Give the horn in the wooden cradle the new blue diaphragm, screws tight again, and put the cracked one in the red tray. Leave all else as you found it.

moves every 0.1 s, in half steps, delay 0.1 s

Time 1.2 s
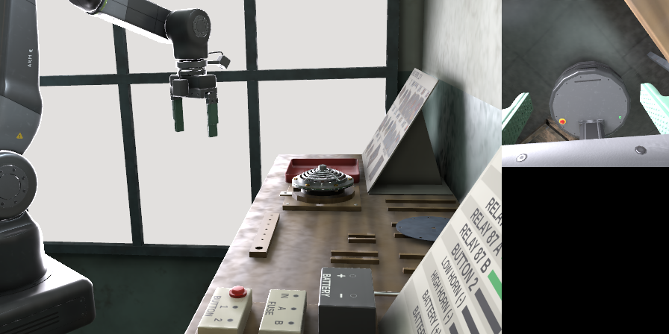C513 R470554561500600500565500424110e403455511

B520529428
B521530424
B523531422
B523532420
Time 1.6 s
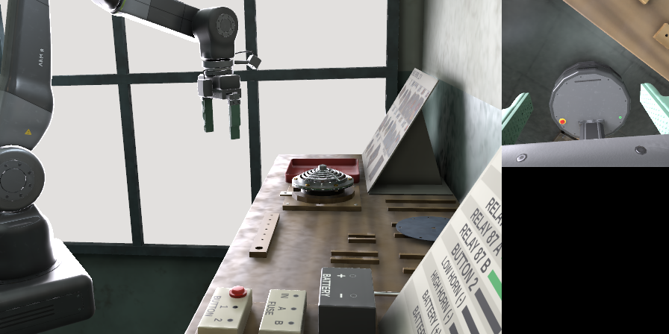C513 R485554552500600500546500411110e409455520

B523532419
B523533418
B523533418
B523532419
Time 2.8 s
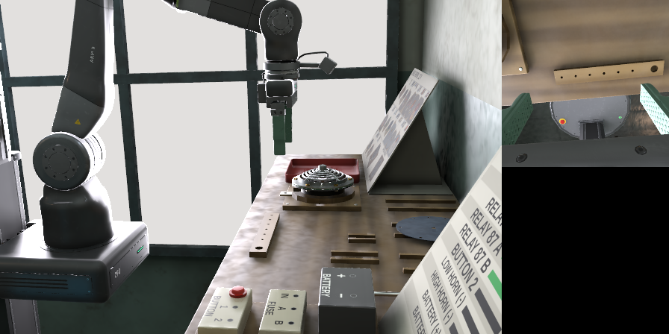C513 R514554510500600500479500402110e434455534

B513519453
B511517459
B509514465
B507511472
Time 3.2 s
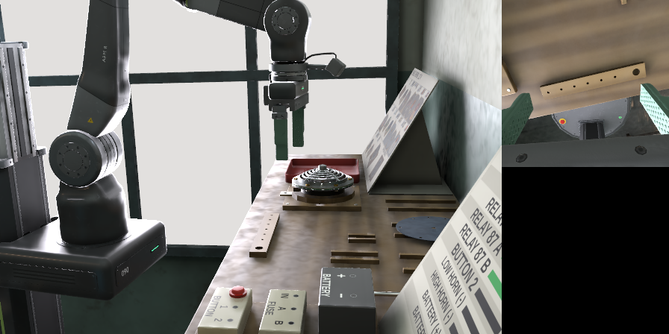C513 R516554500500600500466500406110e440455534

B505509480
B503506487
hold
hold
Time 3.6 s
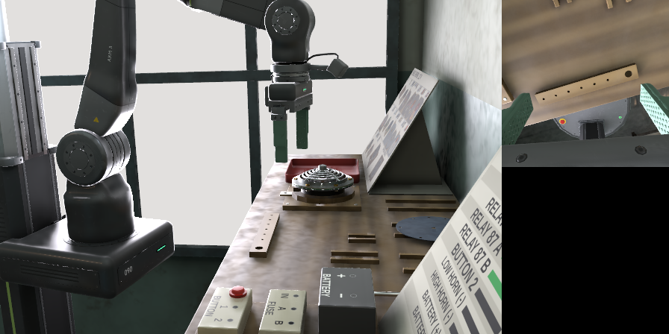C513 R516554497500600500462500408110e442455534

hold
hold
R518504481499498497460
R540510457496498495460
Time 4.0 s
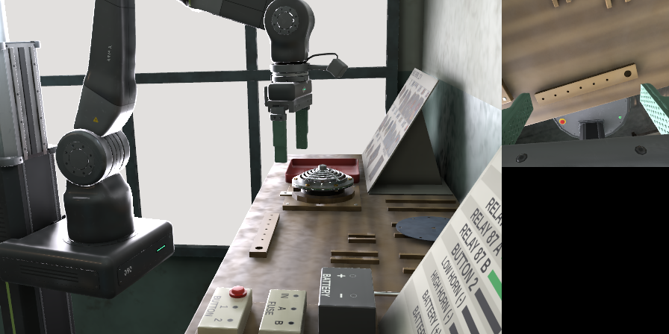C513 R518555495501600500463500407110e443456533

R557516435494498491460
R569520421492496487500
R574520415490494486460
R576520414489492485472
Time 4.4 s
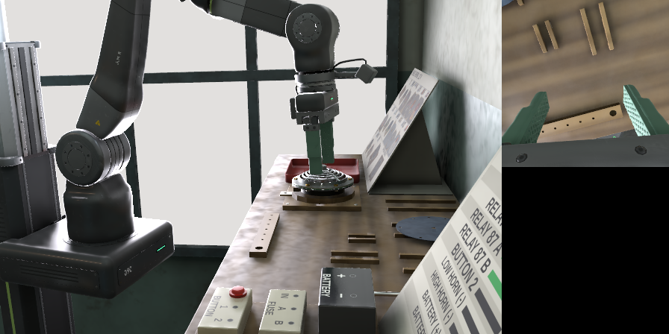C513 R532559479509599495465498406057e456461526

R576520411487492484500
R573522409487494484500
R572524411490494483500
R572526411491494484500
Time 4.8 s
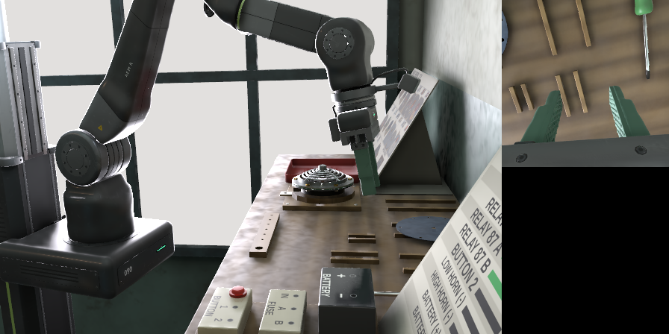C513 R549564459520597488470494405048e469470516

R570524413490494486500
R568524413490494486500
R560526417490496486500
R548530427491496489500
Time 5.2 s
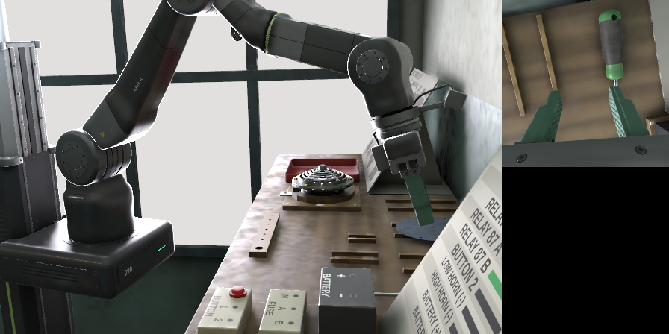C513 R564571440530594483473491404048e480482505

R532532444494496491500
R515530461
R504516481
hold
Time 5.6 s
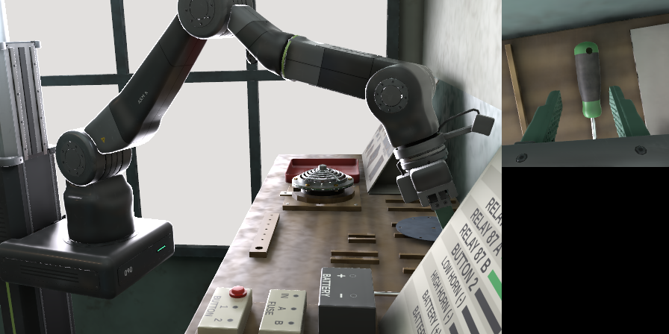C513 R569577431533592481474490404048e484490500

hold
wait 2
R498498503
R498496503
hold
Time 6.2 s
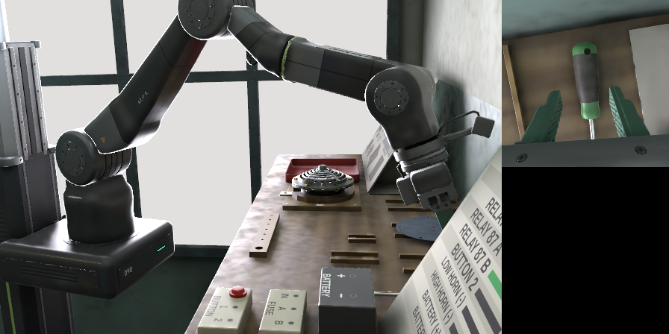C513 R569577431534592481474490404048e484489500

hold
hold
R498514499
R501528496500498500500
R503538492501496498500
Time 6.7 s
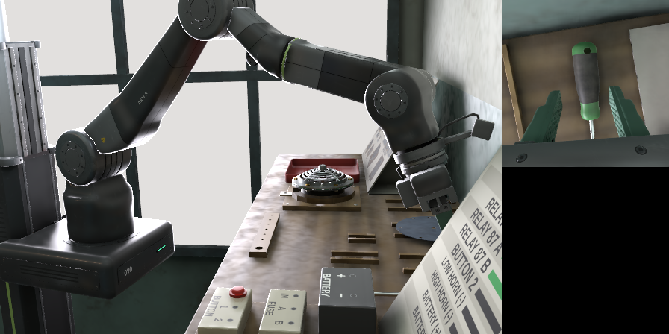C513 R569580431534592481475490404048e485491499

R506538492501496498500
R507536493
R511534495
R512532494
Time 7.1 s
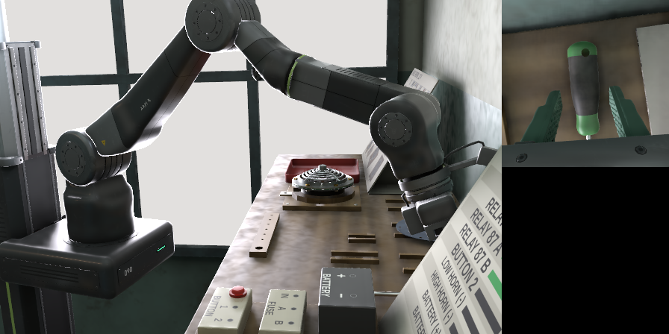C513 R571588429535592483476491403048e488496496

R512528494500500500477
R507516497
hold
hold
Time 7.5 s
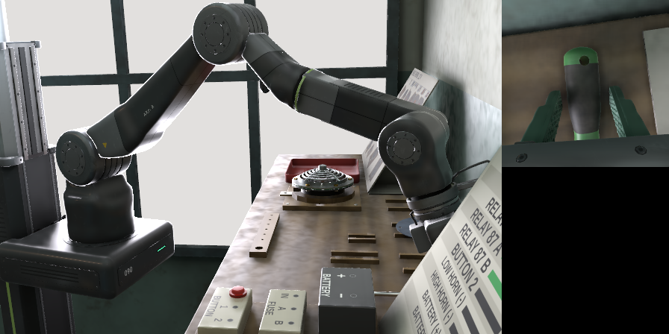C513 R573593428534592483476491403034e490500495

hold
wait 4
R488472506
R475448515503504499500
R463446525513530502500
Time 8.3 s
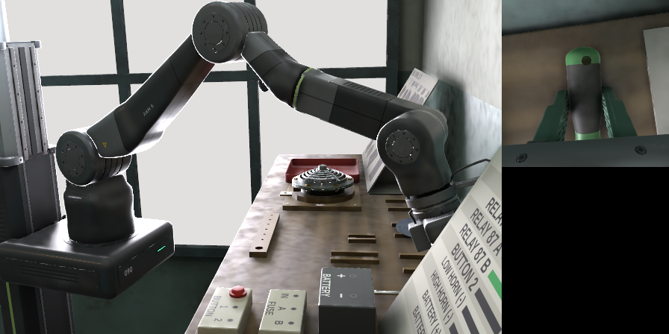C513 R571589428535592483476491403033e487495496

R454462534525558505500
R447470541529572508500
R438474547528576509500
R433478548526576511500
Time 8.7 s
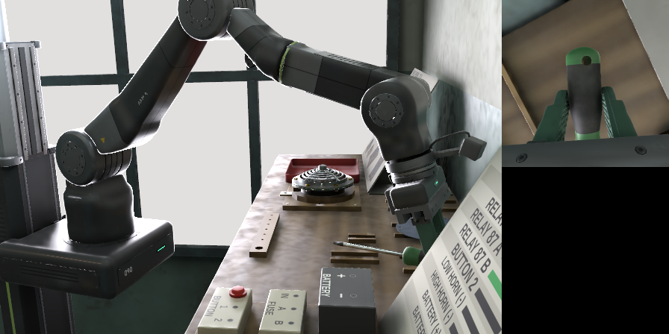C513 R561581436524596487437505423033e482486501

R432482545524576512500
R433486541520578514500
R433488537517580514500
R434492532514580515500
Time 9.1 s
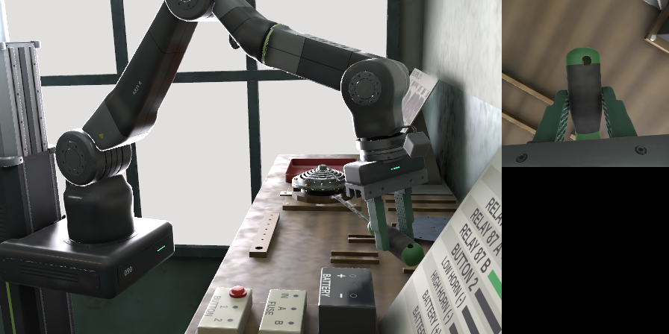C513 R546577445509599493404507473033e476479505

R435494528510578517500
R435496523507578517500
R432502521505578518500
R426506519502578518500
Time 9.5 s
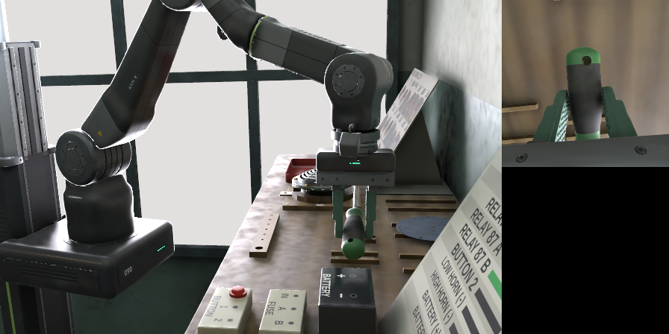C513 R532577450494600498406495533033e473476507

R420508520499578519500
R415510521497578522500
R414512523494578523500
R415516521491576523500
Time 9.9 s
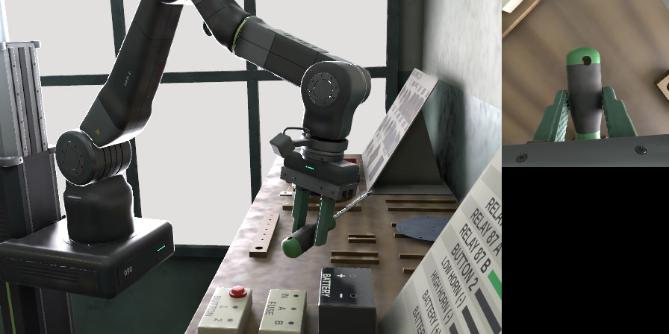C513 R514579455480598505443484580033e468473507

R416518520487574525500
R431520515485572526500
R452524510484566523500
R475534505490540515500
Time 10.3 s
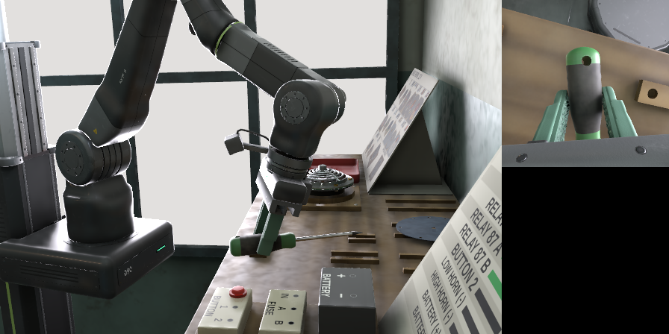C513 R497584458466594510498488599033e467473505

R491540503497514505500
R499534502
R499524502500500500515
R499512502
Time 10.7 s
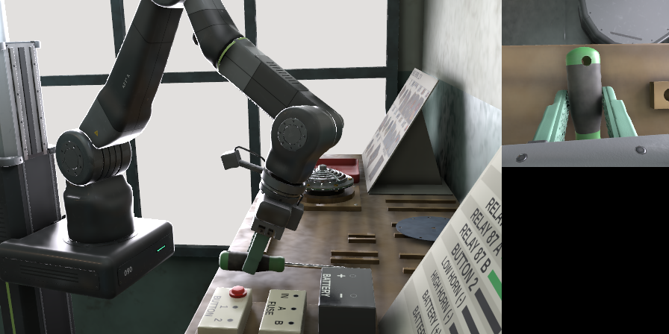C513 R495592458463592512511491599033e471477503

hold
hold
R499500502
hold
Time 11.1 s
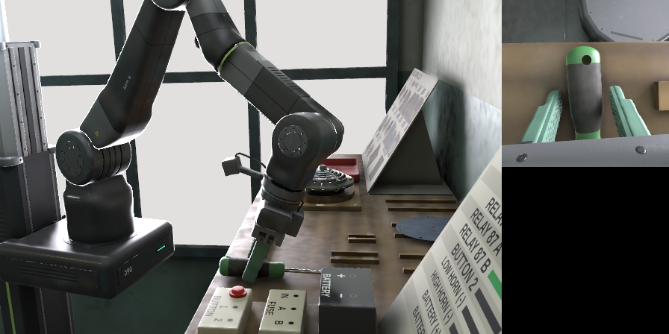C513 R495593458463592512511491599048e471477503

hold
hold
R499476502
R499454502
R499444502
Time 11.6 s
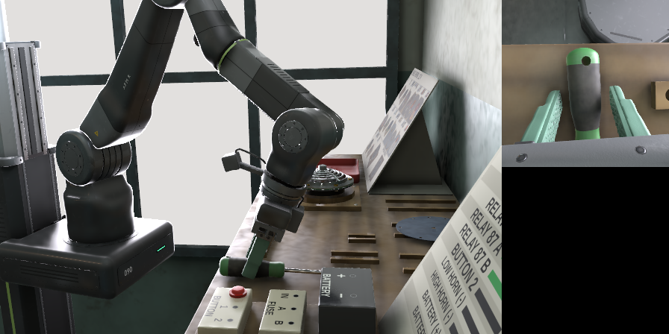C513 R495588458463592512510491599048e469475504

R498446503504498498500
R490458510530494489500
R479472517558488477500
R469480520568488462500
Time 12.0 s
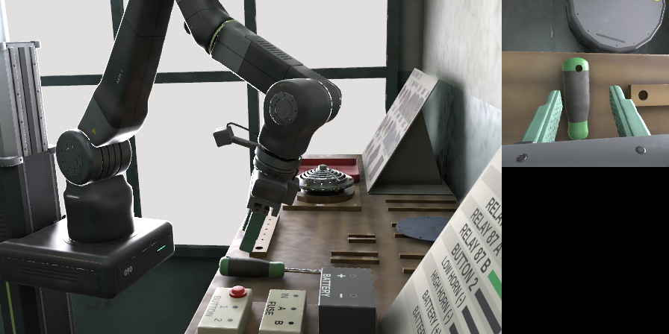C513 R493579460470590531504469595048e463472502

R464480524569490450500
R463478525562496438500
R468478522553502430500
R476480517541508424500
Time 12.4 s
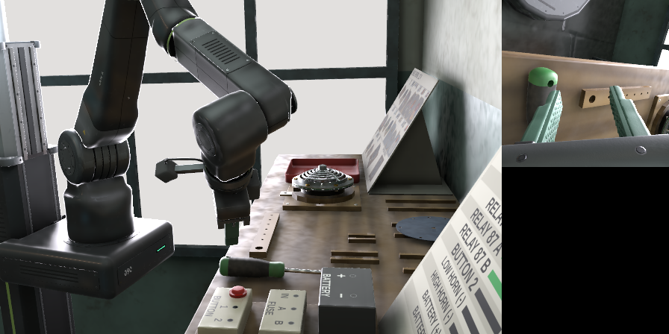C513 R486575465505572569477434571048e452472490

R486482513529516420500
R498486506515526418500
R507490500504534420500
R512496496492540424500
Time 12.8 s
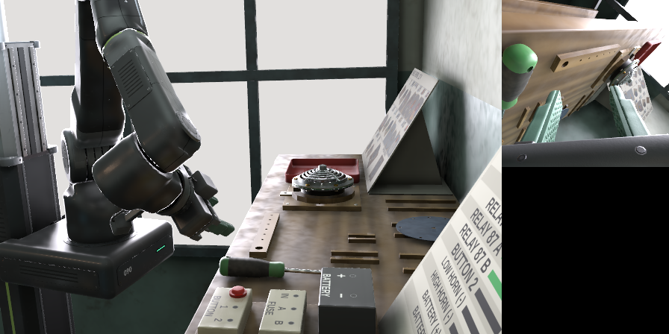C513 R485572466555544571451448570048e439473482

R513502492481546429500
R514512487473552437500
R513520485465558449500
R511530484458564459500
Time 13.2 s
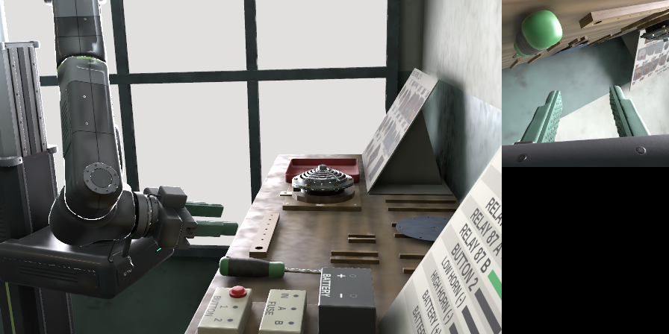C513 R488574463591519536466486593048e430475476

R509538484456564469500
R507542486461556483500
R508538488470544491500
R506524495482524497500
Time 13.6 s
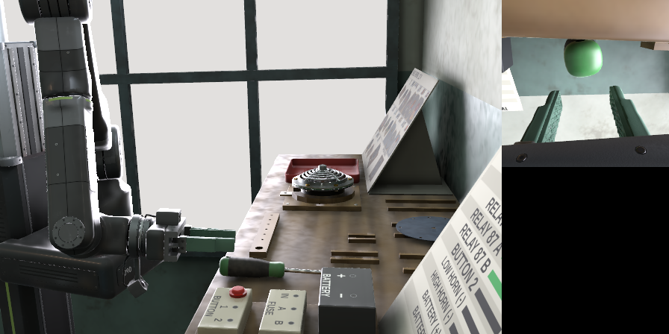C513 R490583459599506491508518598048e428484465

hold
hold
hold
R520514499
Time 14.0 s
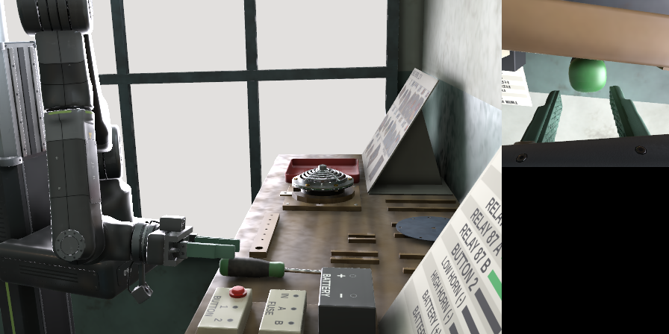C513 R490584459599506488510520597048e428486464

R538528497
R536532498
R520528499500502500460
R506516502500502500460
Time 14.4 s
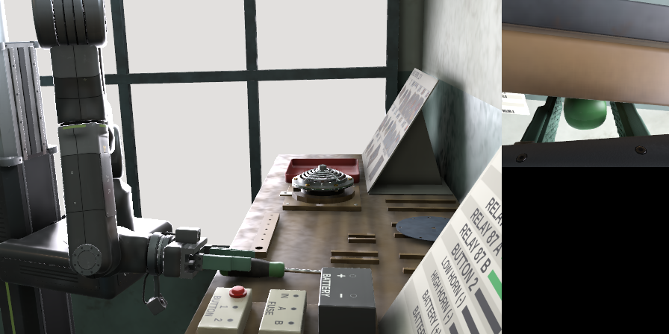C513 R497590458599506488511520597048e435492460

R501504503500500500460
R501498503500500500460
R501500503500500500490
R501500503500500500490
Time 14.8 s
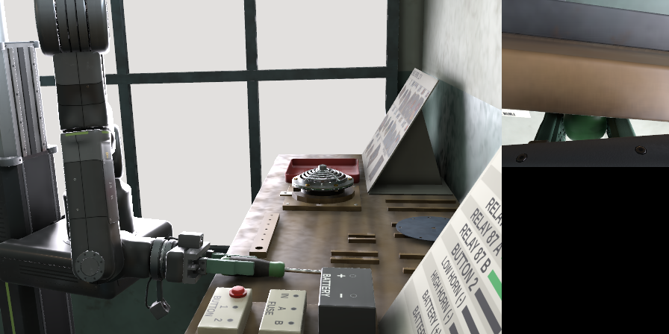C513 R497591458599506487511520597031e435493459

R499500502500500500490
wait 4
R501474503
R499450504497494501500
R502444508482470502500
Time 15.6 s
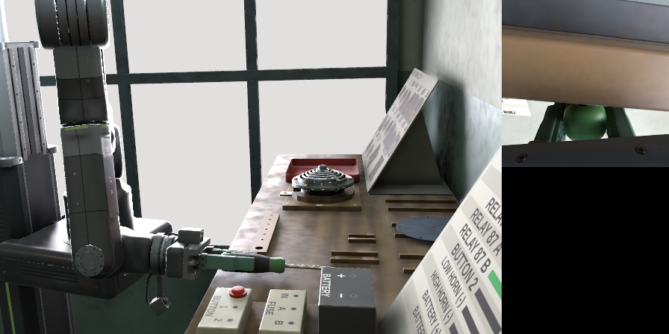C513 R498586459599507489509521597031e434488464

R504450508466446503500
R506452512461434504500
R509452518458432505500
R512452521455432505500
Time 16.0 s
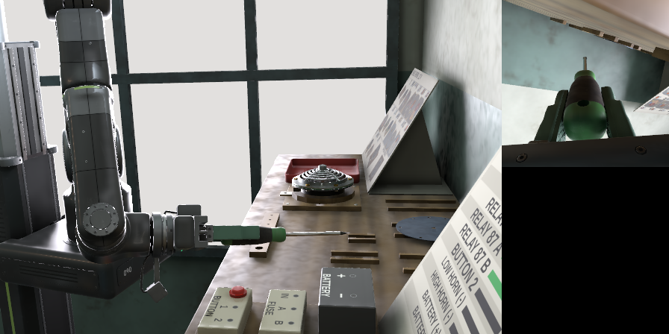C513 R499575461594513532465546582031e435479474

R514452522453432504500
R516452523453432504500
R515452525453434504500
R512452525452436503500
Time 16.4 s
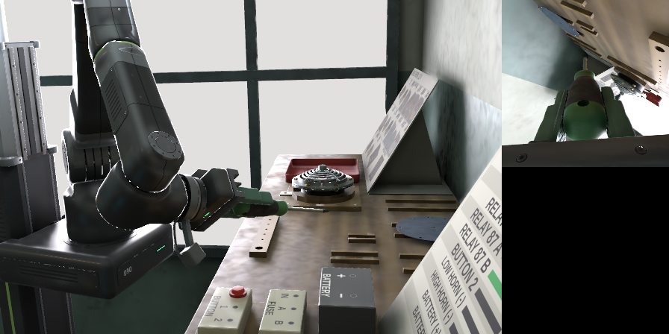C513 R502565466566535566432566533031e442472485

R512452525450436502500
R512454525449438504500
R513454526447440502500
R512454528446440501500
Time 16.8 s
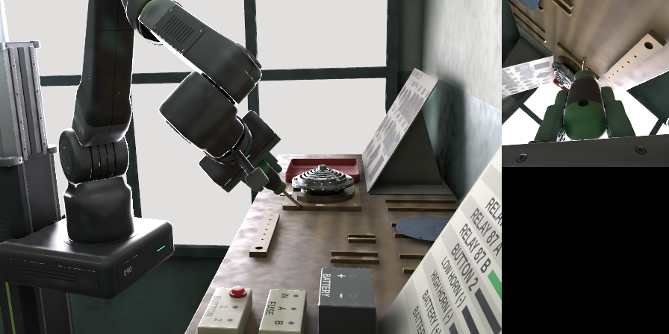C513 R505555471531564570429565472031e447466499

R511452527443442502500
R509452528441444501500
R508450530440446499500
R508446535440448499500
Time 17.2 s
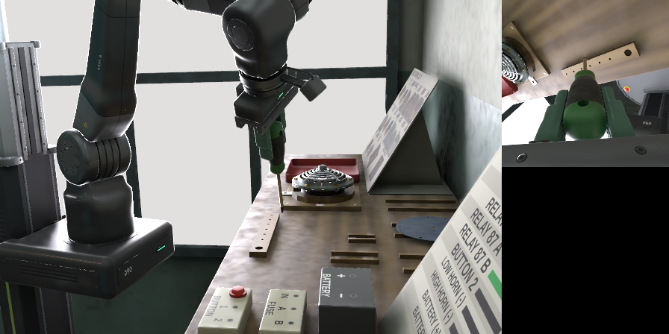C513 R507544477505591542453539420031e445459517

R507442536441452498500
R505446535447460495500
R504456529457472495500
R503474517477484498500
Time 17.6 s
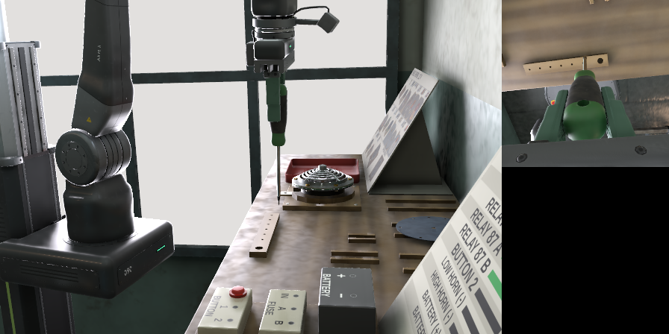C513 R509533484500600502482502402031e434454533

hold
R500500500501500498500
hold
hold
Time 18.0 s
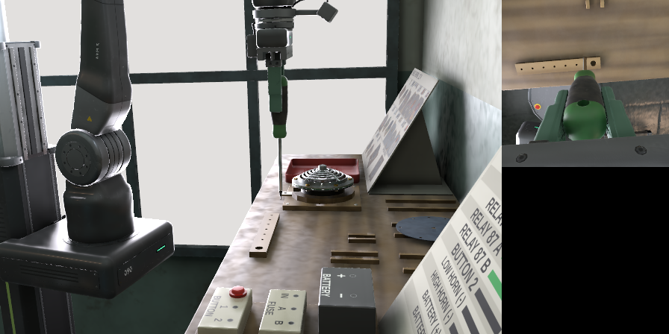C513 R509532485500600500484500401031e433453534

hold
B499506500
B496516500
B493527500
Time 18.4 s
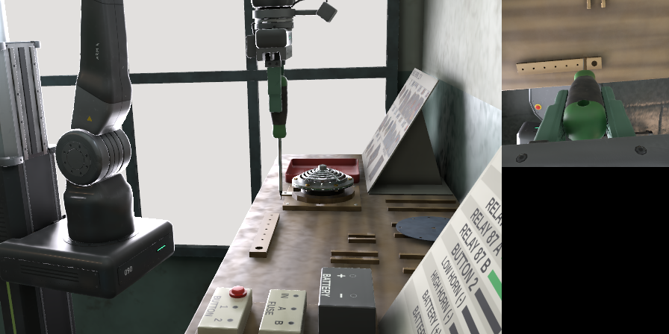C513 R510532487501600500484501401031e434453537

B491537500
B489546500
B487553500
B486559499
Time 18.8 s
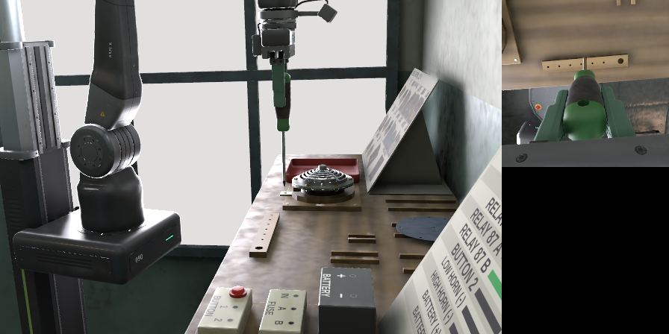C513 R513532507501600500484500401031e437453557

B486562499
R499498502 B485563500
B485561500
B486558500
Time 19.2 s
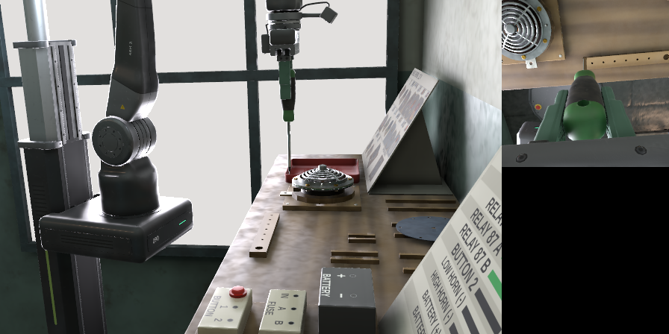C513 R517532536500600500484500401031e441453585

B487554500
B489547500
B491538500
B493528500
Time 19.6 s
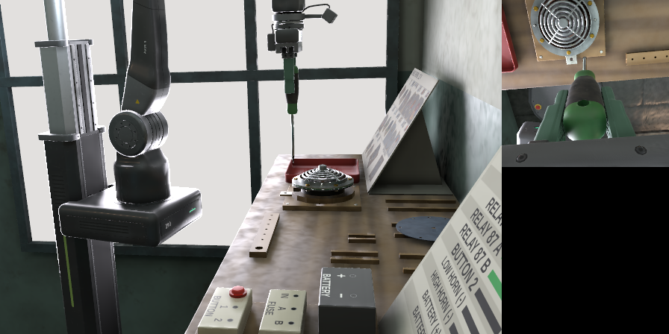C513 R520532557500600500484500401031e444453606

R498500496500500500500 B496518500
hold
hold
hold
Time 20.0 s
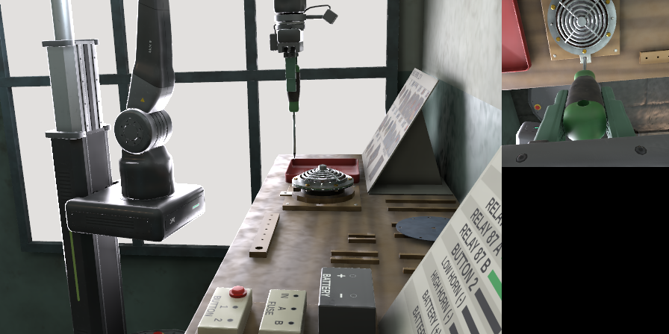C513 R521532561500600500484500401031e445453611

hold
hold
hold
hold
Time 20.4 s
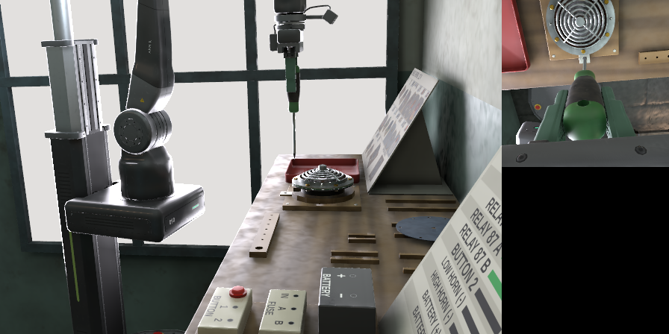C513 R521532561500600500484500401031e445453611

R506522502
R515544503
R510532502
R502508501
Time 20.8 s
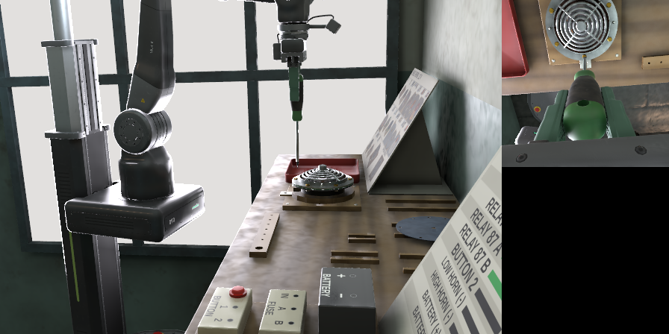C513 R523538562500600500484500401031e448454610

hold
hold
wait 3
R496510502500502500500
R494522505
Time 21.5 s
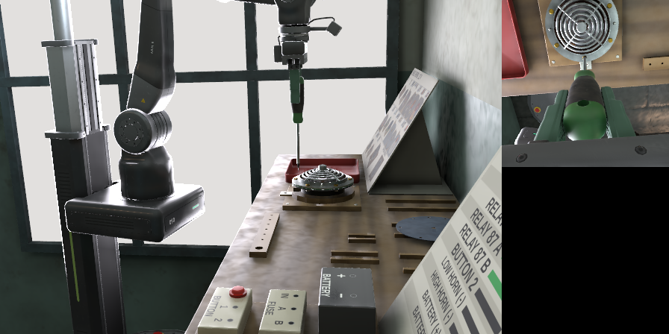C513 R523538562500600500484500401031e448454610

R492520504502502501500
R494512501
R497508501
R497506501
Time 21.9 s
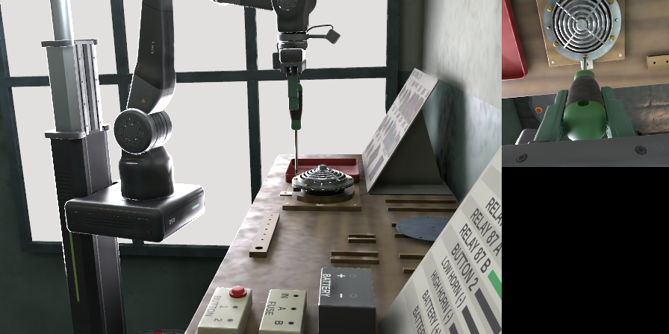C513 R522543562500600500482500402031e449454609

hold
hold
R499506502
hold
hold
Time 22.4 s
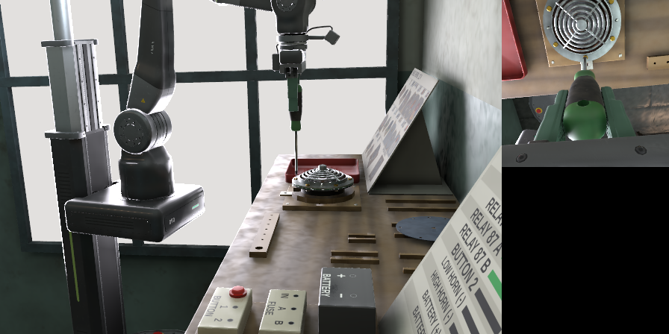C513 R522543562500600500482500402031e449454609

hold
R497502501
R497500501
R494500501
hold
R493500503499500502500
R493500503
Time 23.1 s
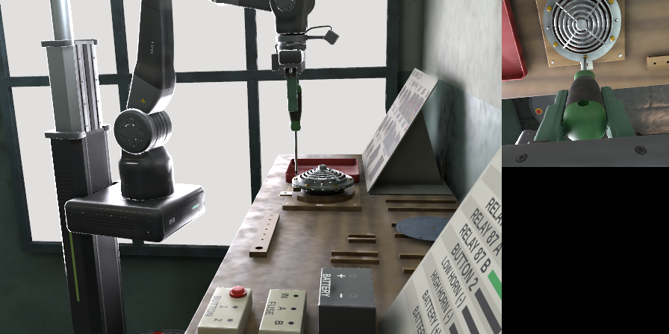C513 R522543562501600500482500402031e448454610

R496500502501494503500
R500500500501488503500
hold
R503500499
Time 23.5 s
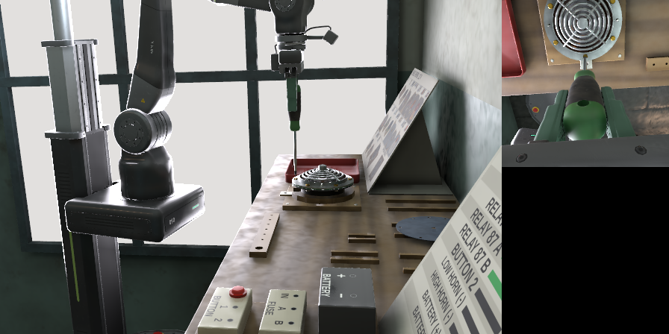C513 R522543562500600500488500401031e448454610

R503500499500500500500
R503500499500502500500
R499498502499512497500
R496498502499520497500
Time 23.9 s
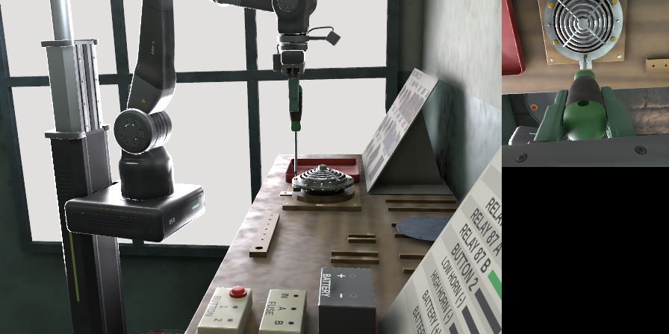C513 R522543562499600500486500401031e449454609

R494498501499516497500
R494500501
R494500501500500500500
R494500501
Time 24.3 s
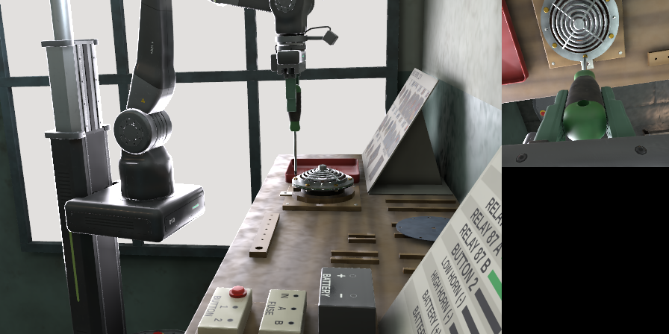C513 R521543562501600500477500403031e448454610

R497502501501494503500
R502502501501490503500
R502502501501492503500
hold
